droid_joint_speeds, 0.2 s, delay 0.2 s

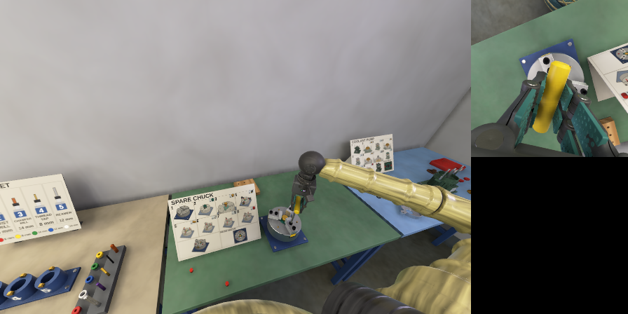R joints 131 99 50 136 87 95 -95, 439 -466 266, -1 0 -100, 71 70 0, 20. Torso joints 788. Base. Camera 131 -36 834, 76 -33 -57, -40 -92 0

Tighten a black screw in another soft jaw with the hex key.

[-0.01, -0.02, 0.00, 0.02, -0.03, -0.01, -1.81, 1.00, 0.000, 0.000, 0.000, 0.00]
